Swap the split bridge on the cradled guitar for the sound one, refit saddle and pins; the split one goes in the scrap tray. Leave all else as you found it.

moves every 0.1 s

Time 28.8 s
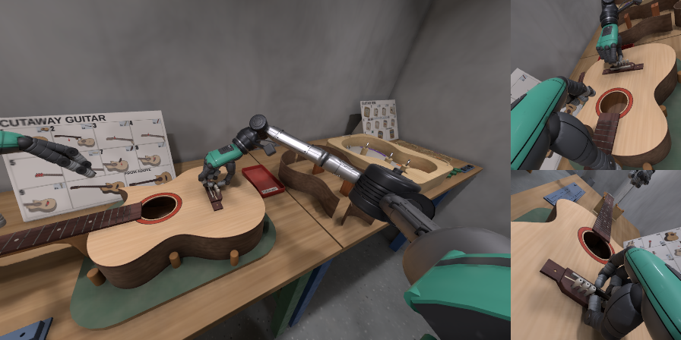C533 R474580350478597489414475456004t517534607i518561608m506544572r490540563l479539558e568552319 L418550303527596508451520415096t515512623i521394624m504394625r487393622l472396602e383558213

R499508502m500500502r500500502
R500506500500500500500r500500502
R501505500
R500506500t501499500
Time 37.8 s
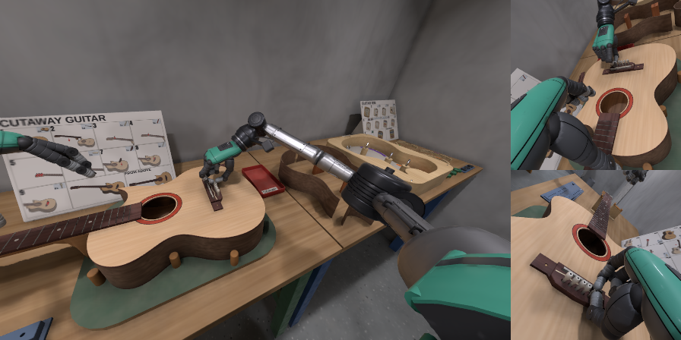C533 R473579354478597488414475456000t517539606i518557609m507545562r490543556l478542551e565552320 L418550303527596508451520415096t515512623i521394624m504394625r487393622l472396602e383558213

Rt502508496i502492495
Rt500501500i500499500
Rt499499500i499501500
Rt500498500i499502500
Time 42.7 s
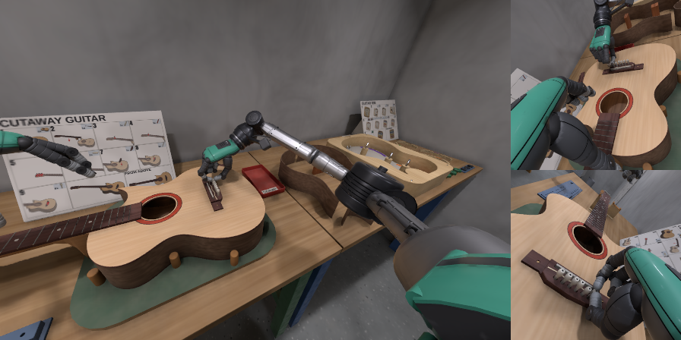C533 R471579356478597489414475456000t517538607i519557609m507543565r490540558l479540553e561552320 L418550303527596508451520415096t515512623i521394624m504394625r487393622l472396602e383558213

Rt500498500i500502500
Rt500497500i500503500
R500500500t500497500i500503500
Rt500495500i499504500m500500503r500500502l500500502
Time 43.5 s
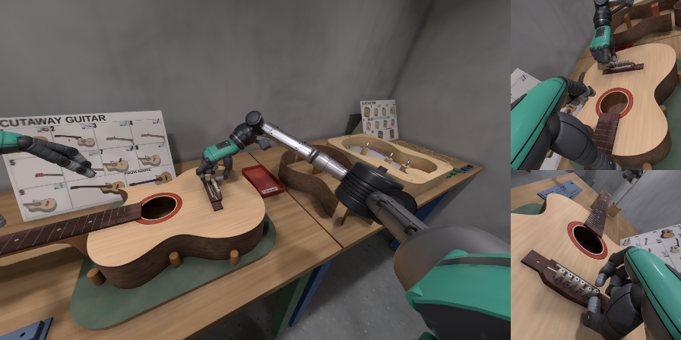C533 R471579356478597488414475456006t517532607i518563608m507543573r490541564l478540557e561552320 L418550303527596508451520415096t515512623i521394624m504394625r487393622l472396602e383558213

R500493500r500500502l500500502e502494500
R500487500r500500502
R500482500
R500479499500501500500l501499501
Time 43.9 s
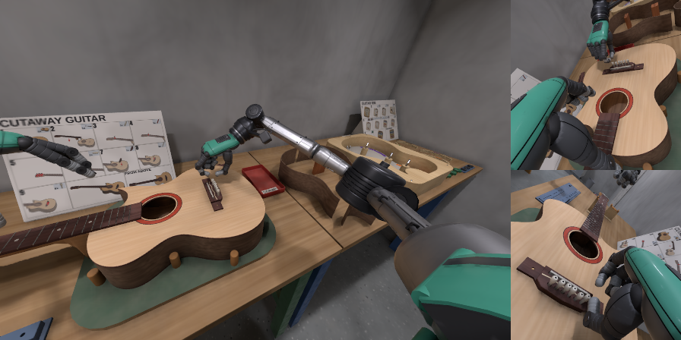C533 R471573356478597488414475456007t517531607i518563608m507543574r490541566l478540559e561549321 L418550303527596508451520415096t515512623i521394624m504394625r487393622l472396602e383558213

R500479499500502500500
R501481499500504499500
R502487497500508497500
R502491496500512496500
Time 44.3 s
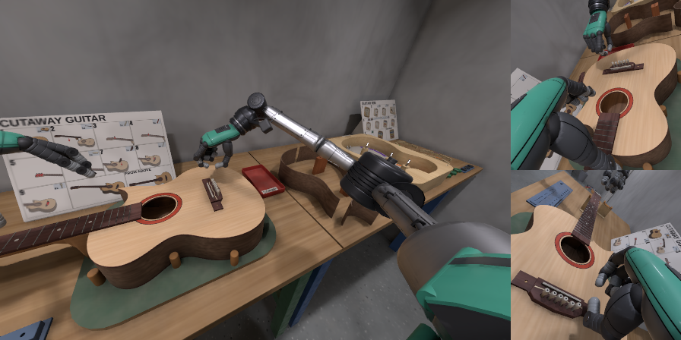C533 R472567355480598490409478464007t517531607i518563608m507543574r490541566l479539559e563547321 L418550303527596508451520415096t515512623i521394624m504394625r487393622l472396602e383558213

R501492495500515496500
R501491494500517496500
R502491494500518495500e518489496
R502491494500519494500
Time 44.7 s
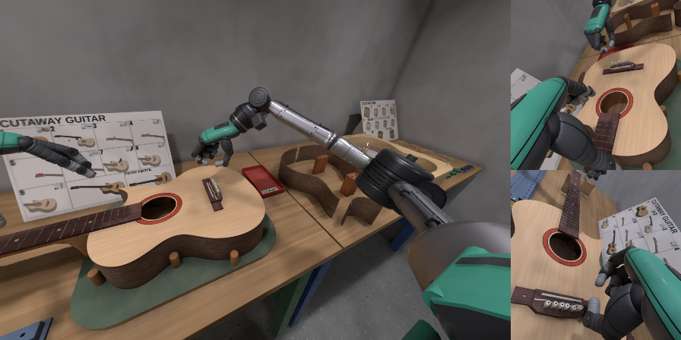C533 R472563353485599495402485487007t517531607i518563608m507543574r490541566l479539559e570544320 L418550303527596508451520415096t515512623i521394624m504394625r487393622l472396602e383558213

R501491494501518494500
R501491494501518495500
R501491495500518495500
R501491495500518495500
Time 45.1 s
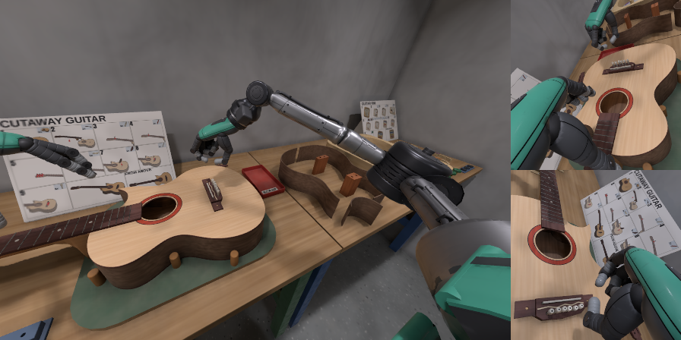C533 R473560351492600498401493513007t517531607i518563608m507543574r490541566l479539559e574540319 L418550303527596508451520415096t515512623i521394624m504394625r487393622l472396602e383558213

R501492495500518495500
R502492495500517495500
R501493496500514496500
R501495497500510497500
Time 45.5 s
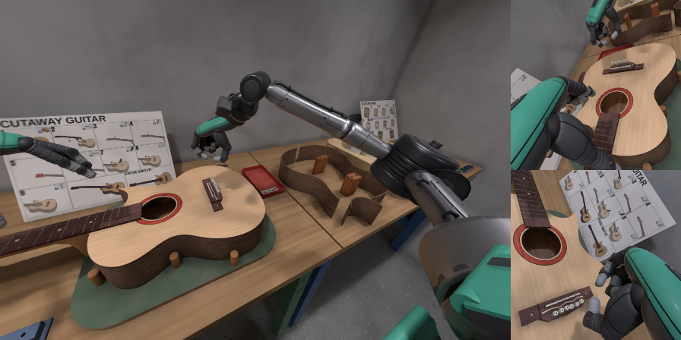C533 R474557350498600499406498535007t517531607i518563608m507543574r490541566l479539559e574536319 L418550303527596508451520415096t515512623i521394624m504394625r487393622l472396602e383558213

R500497497500506497500
R500498499500504498500
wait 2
R500499499
Rt501498503i499503505m499500503
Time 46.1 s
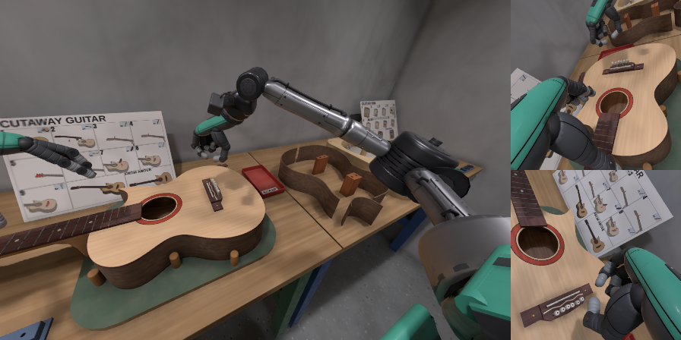C533 R474556349500600499408501540007t517531607i518563608m507543574r490541566l479539559e573535319 L418550303527596508451520415096t515512623i521394624m504394625r487393622l472396602e383558213

Rt501487513i499516515m499503520
Rt502471517i502531517m498522541
Rt500466513i506536509m499547545
Rt498472504i505522502m500556529
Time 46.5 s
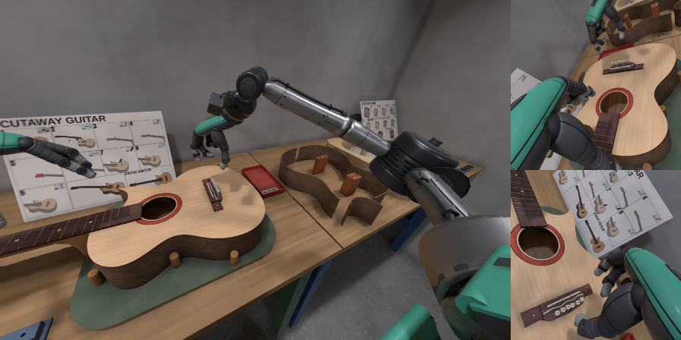C533 R474556349500600499408501540061t519504625i519595626m504564616r490541566l479539559e573535319 L418550303527596508451520415096t515512623i521394624m504394625r487393622l472396602e383558213

Rt497485499i504509499m502538509
Rt497493498i502503499m502520500
Rm501508499
hold
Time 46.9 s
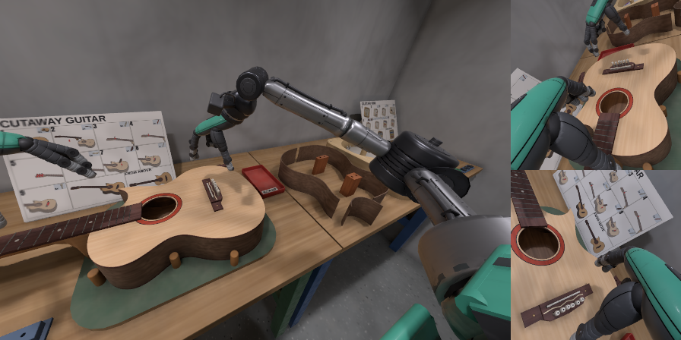C533 R474556349500600499408501540096t515488623i523605625m506605625r490541566l479539559e573535319 L418550303527596508451520415096t515512623i521394624m504394625r487393622l472396602e383558213

hold
B504497504
B512492511
B521486519
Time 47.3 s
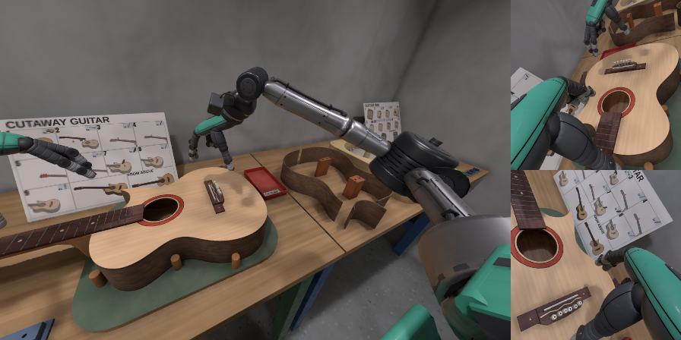C532 R474556349500600500408500540096t515488623i524605624m506606625r490541566l479539559e574535319 L418550303527596508451521415096t515512623i521394624m504394625r487393622l472396602e383558214

B528482525
B532480528
B532480528
B528482526
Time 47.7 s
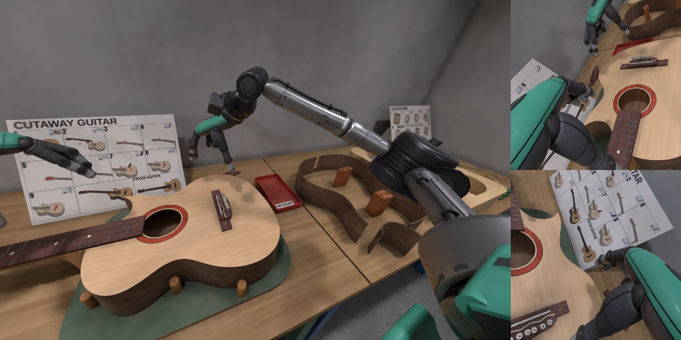C533 R474557349500600499408501540096t515488623i524605624m506606625r490541566l479539559e574535316 L418550302527596507451520415096t515512623i521394624m504394625r487393622l472396602e383558212

B521486521
B513491512
hold
hold
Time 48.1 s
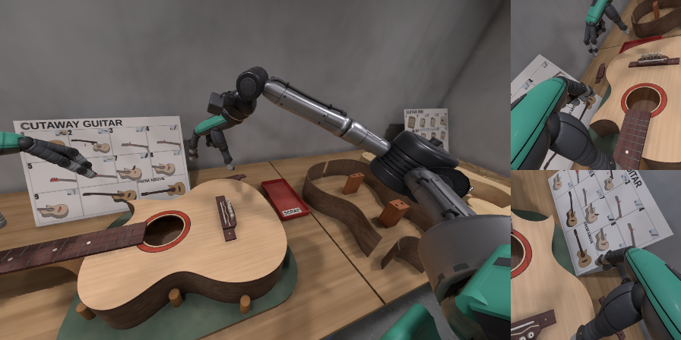C533 R474557349500600499408501540096t515488623i524605624m506606625r490541566l479539559e573535318 L418550303527596507451520415096t515512623i521394624m504394625r487393622l472396602e383558213

hold
hold
hold
R501501508500502500500t500502501i500494501m500498500
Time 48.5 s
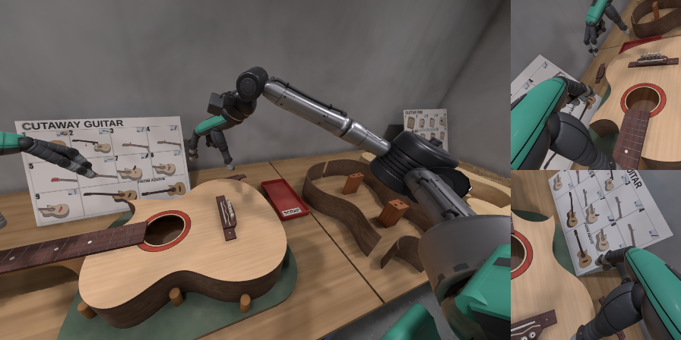C533 R474556349500600499408501540096t515488623i524605624m506606625r490541566l479539559e573535319 L418550303527596508451520415096t515512623i521394624m504394625r487393622l472396602e383558213

R502502515500505500500t500507501i500488501m500492500
R504505529500510500500t500512501i500485501m500488500
R506507541500514500500t500513501i500488500m500488500
R507509551500516500500i500488500m500488500
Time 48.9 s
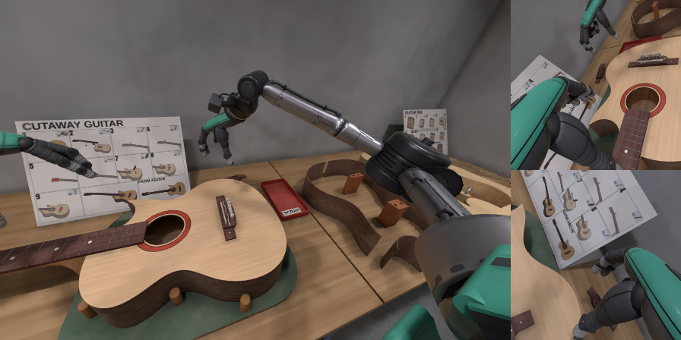C533 R476559363500600499416501554074t515502626i523588625m506593625r490541566l479539559e571535320 L418550303527596508451520415096t515512623i521394624m504394625r487393622l472396602e383558213

R507509555501518500500i500495500m500488500
R508510557501519500500t500503498i500495500m500489500
R508510556501518500500t500508499i500497500m500495500e479497504
R507515552501517500500t500499500i500499500m500499500e479498503
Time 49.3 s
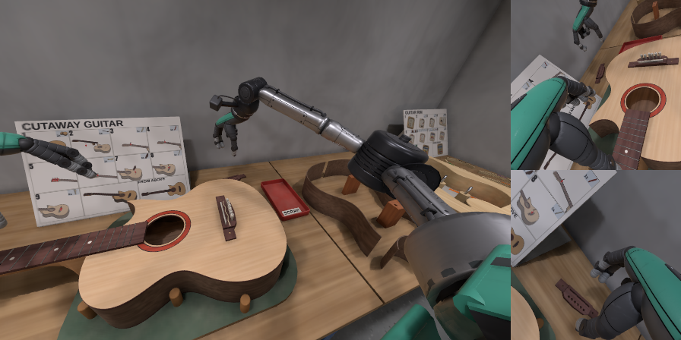C533 R479563386500600499432501573058t515508624i523581625m506582625r490541566l479539559e563536321 L418550303527596508451520415096t515512623i521394624m504394625r487393622l472396602e383558213

R506521547501516500500t500509500i500494499m500494499r500500499l500500499
R505532536501512500500t500503500i500499500m500499500r500499500l500500501
R503538525501508500500t500504500l500500501
R501542513502505500500t500502500r500500501
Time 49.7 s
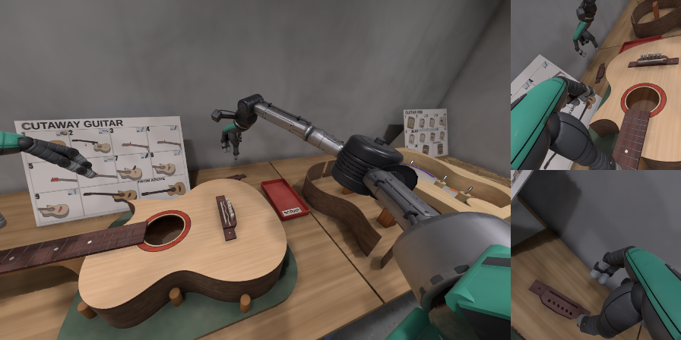C533 R480577400500600498444501583054t515512624i524580625m506580625r490540566l479539560e555538322 L418550303527596508451520415096t515512623i521394624m504394625r487393622l472396602e383558213

R501543505
R500541500
R500536500
R500526500l500500499e501508499
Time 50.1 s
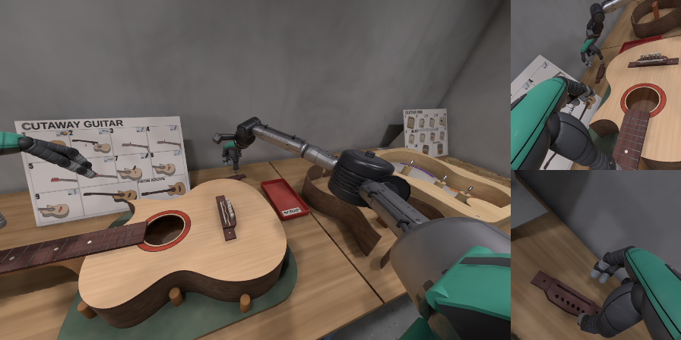C533 R480593400500600500445500584052t515513624i524580625m506581625r490540566l479539560e555546322 L418550303527596508451520415096t515512623i521394624m504394625r487393622l472396602e383558213

R500516499
R500506499
hold
hold
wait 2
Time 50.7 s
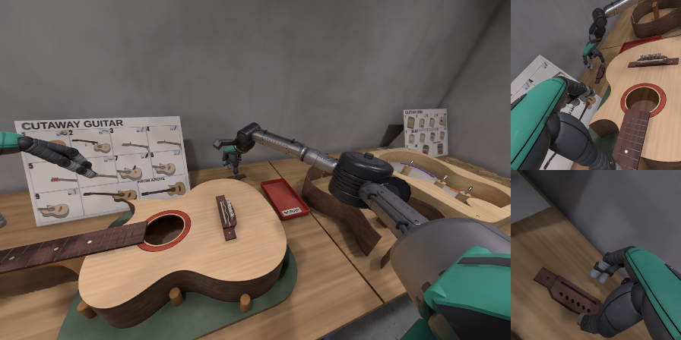C533 R480596400500600500445500584052t515513625i524580625m506581625r490540566l479539559e556547322 L418550303527596508451520415096t515512623i521394624m504394625r487393622l472396602e383558213

R499505499500500501500
R498510499
R498514499
R498514499
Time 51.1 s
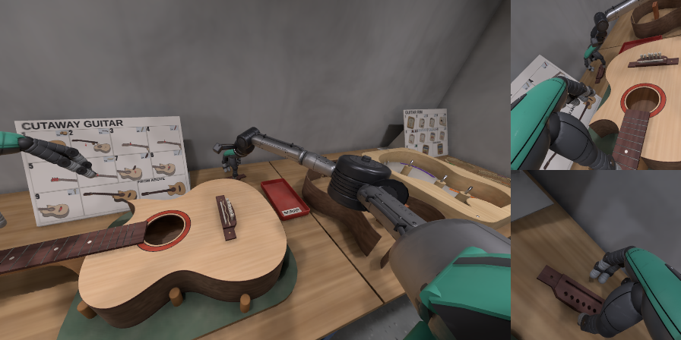C533 R480600400499600500445500584052t515513625i524580625m506581625r490540566l479539559e555548322 L418550303527596508451520415096t515512623i521394624m504394625r487393622l472396602e383558213

R499514498
R500513499
R501511499
R500508500
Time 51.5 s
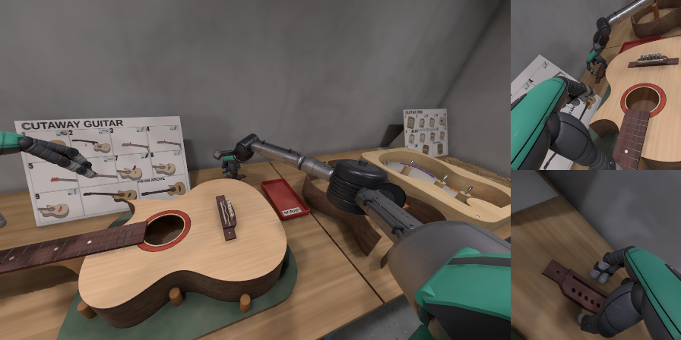C533 R480606399499600500445500584052t515513625i524580625m506581625r490540566l479539559e555551321 L418550303527596508451520415096t515512623i521394624m504394625r487393622l472396602e383558213

R500504500
R500501500501500500500
hold
hold
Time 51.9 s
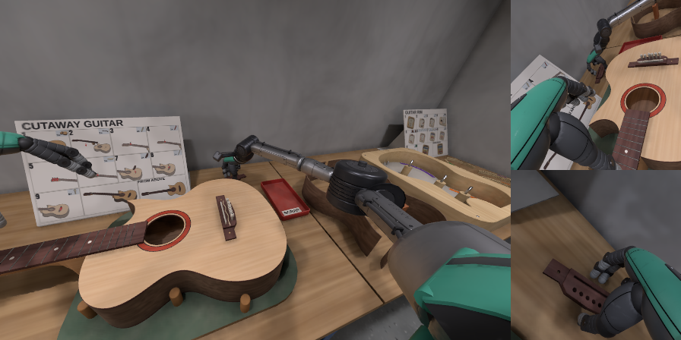C533 R479606400499600501445499584052t515513624i524580625m506581625r490540566l479539559e555551321 L418550303527596508451520415096t515512623i521394624m504394625r487393622l472396602e383558213

Rt500503500i500497500m500497500
Rt500508500i500492500m500492500
Rt500512500i500488500m500488500
Rt500504500i500499500m500496500
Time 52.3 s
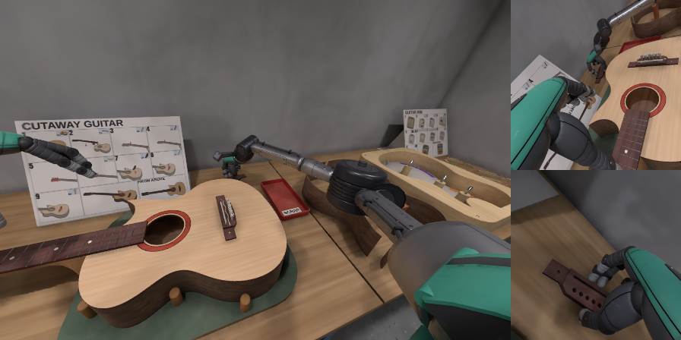C533 R480606400499600501445499584036t515520625i524571626m506571625r490540566l479539559e555551321 L418550303527596508451520415096t515512623i521394624m504394625r487393622l472396602e383558213

R500501500t500505499i500498499m500498499r500500499
Rt501509498i500496499m500498499r500500497l500500497
Rm500497499l501500497
Rm500496500r500500497
